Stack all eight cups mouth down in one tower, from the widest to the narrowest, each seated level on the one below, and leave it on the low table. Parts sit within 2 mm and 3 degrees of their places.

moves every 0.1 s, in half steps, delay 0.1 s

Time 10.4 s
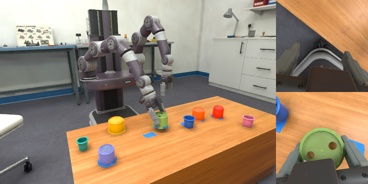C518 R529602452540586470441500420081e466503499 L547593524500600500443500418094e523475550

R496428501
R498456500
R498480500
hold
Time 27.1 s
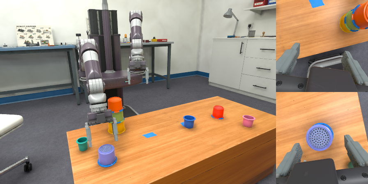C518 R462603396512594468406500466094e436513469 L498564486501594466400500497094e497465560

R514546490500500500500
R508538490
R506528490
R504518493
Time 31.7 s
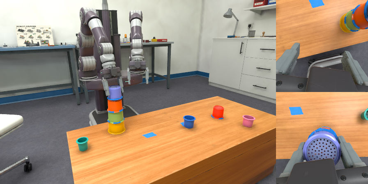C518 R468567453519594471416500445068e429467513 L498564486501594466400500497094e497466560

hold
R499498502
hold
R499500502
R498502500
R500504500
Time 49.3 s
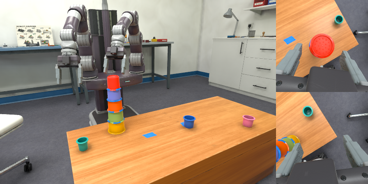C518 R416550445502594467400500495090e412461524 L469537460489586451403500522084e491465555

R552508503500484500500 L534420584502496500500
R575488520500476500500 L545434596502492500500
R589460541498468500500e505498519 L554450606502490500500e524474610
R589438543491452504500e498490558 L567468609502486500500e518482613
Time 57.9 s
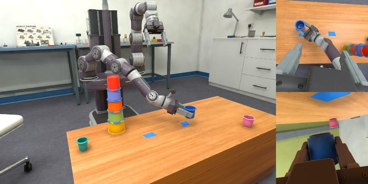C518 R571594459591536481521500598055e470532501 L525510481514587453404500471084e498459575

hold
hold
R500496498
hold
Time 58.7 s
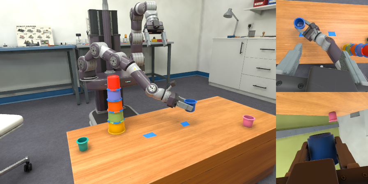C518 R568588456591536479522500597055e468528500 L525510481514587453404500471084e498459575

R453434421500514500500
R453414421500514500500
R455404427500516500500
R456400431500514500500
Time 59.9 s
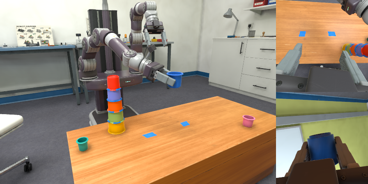C518 R533540409580537452552499586055e447494489 L525510481514587453404500471084e498459575

R402506438498522499500
R399532451500520500500
R399552460500518500500
R403572469500518500500
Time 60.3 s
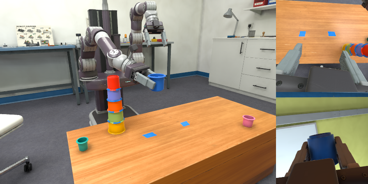C518 R512543398572536441563499577055e438496487 L525510481514587453404500471084e498459575

R407586476500516500500
R409590482498516500500
R410592486499516502500e472542488
R413592489500516502500
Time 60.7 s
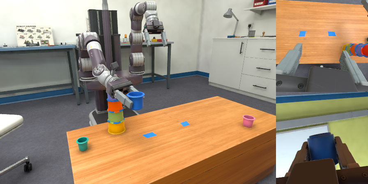C518 R493561393565536433572500569055e432504486 L525510481514587453404500471084e498459575

R414594493500516500500
R407582493500518500500
R403566492500518500500
R415542491500516500500
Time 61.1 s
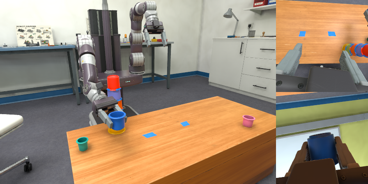C518 R474579391557536426580500561055e426513483 L525510481514587453404500471084e498459575

R436522491498512500500
R464508495
hold
hold
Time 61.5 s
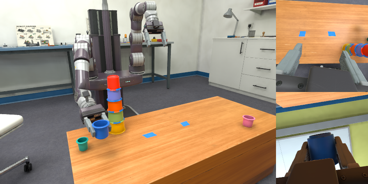C518 R462584390551535422583500555055e422515483 L525510481514587453404500471084e498459575

hold
hold
R500496502
R502496501
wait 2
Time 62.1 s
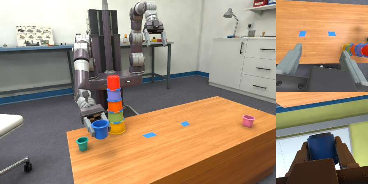C518 R463584390551536422584500555055e423515483 L525510481514587453404500471084e498459575

hold
B499502497
B497506487
B494513474
B491520460
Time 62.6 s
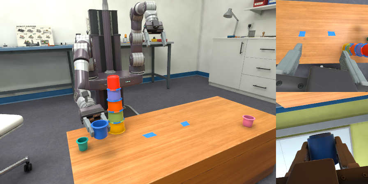C518 R459584391549536421585500553055e421515486 L524510480513587452404500473084e499459575

B488527447
B486533437
B485537430
B484539424
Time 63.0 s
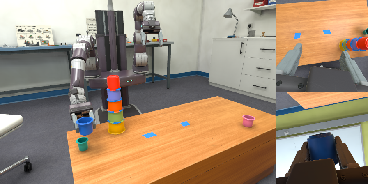C518 R439584400536536414592500539055e416515502 L517510479506587451401500489084e509459576

B484540422
B484539423
B485537427
B486534433
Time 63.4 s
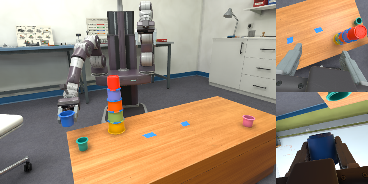C518 R414584419517536408598500518055e413515523 L507510478494587451401500511084e520459575

B487530442
B489524453
R500496502500502500500 B492517466
B496510481
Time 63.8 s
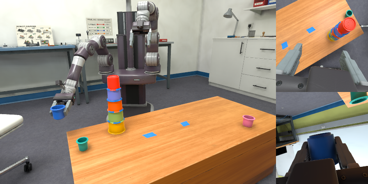C518 R399584435502535407600500502055e415515536 L500510479487587452404500526084e527459573

hold
hold
hold
R500498502
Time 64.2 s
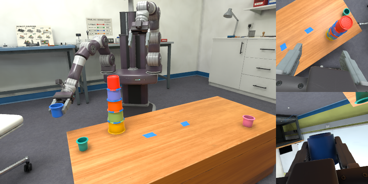C518 R397584437499536407600500499055e415514537 L499510479486587453404500528084e528459573

hold
hold
hold
R510474506498502492500
R523448511495506479500
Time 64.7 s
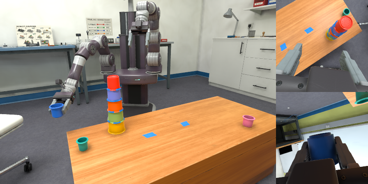C518 R397584437499536407600500499055e415513538 L499510479486587453404500528084e528459573

R548420519489510457500
R568408526485514440500
R582406531482514428500
R587410534482512422500
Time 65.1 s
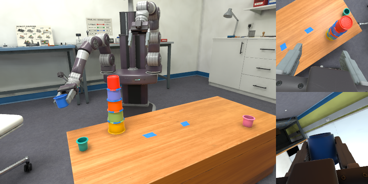C518 R408568442501527404594467492055e422502545 L499510479486587453404500528084e528459573

R585414536484510420500
R584416537483508418500
R579422534483506418500
R573430529483504418500
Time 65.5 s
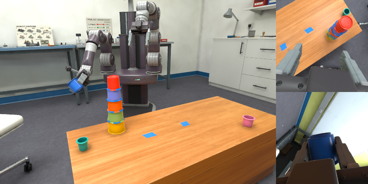C518 R425551449505513401560420493055e431493554 L499510479486587453404500528084e528459573

R565436529485502417500e526464512 Le500500502
R557438529485500415500e523458502 Le500500502
R552444526485500417500e524470504
R549448521485498417500e525486508
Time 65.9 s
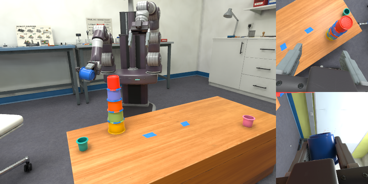C518 R438538455506498400505400502055e436486557 L499510479486587453404500528084e528459573

R549454514485496417500
R548464511485496417500
R549470506486494419500
R548476502486492419500
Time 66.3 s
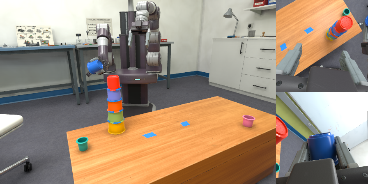C518 R448530457503484401448415512055e442486557 L499510479486587453404500528084e528458573

R547486496484492420500
R547494490482492420500
R548504486482490422500
R548512486481490426500
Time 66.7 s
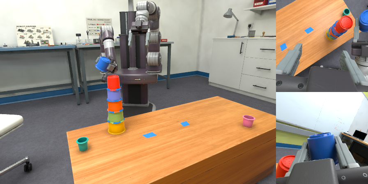C518 R458527455495472404410460516055e449492552 L499510479486587453404500528084e528458573

R542520487483490440500
R534526489487492458500
R521522493495496479500
R511514495
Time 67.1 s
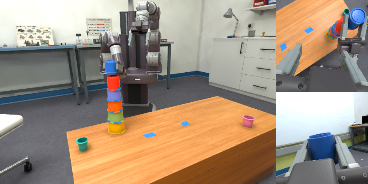C518 R466532452488465407401499513055e456501546 L499510479486587453404500528084e528458573

hold
hold
hold
hold
R499498502
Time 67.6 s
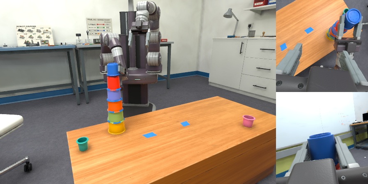C518 R467534452488465407401500513055e456501546 L499510479486587453404500528084e528458573

R499500502
hold
R499498502
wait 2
R499500502
R498502500
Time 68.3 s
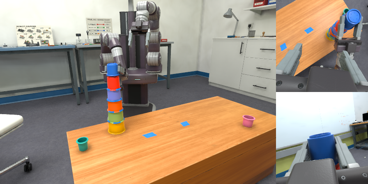C518 R467534452488465407401500513055e456501546 L499510479486587453404500528084e528458573

R498504500
R500506500
R500506500
R500504500
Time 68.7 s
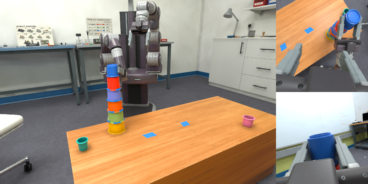C518 R467535452488465407401500513055e456502545 L499510479486587453404500528084e528458573

R499502502
hold
hold
hold
R500498502498500499523
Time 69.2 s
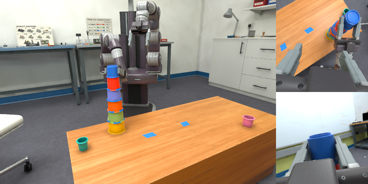C518 R467536452488465407401500513055e456503545 L499510479486587453404500528084e528458573

hold
R500498502500500500500
hold
R499498511 L508508498500496500494
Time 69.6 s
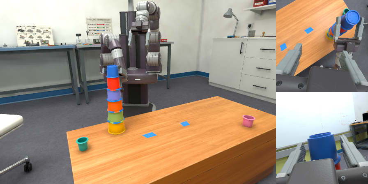C518 R467536452488465407401500513078e457503545 L499510479486587453404500528084e528458573

R500502525 L522528490500492500500
R503504545 L541552481498478507500
R505506561 L562574476496458516500
R511502584498496500494 L575582479492442525500
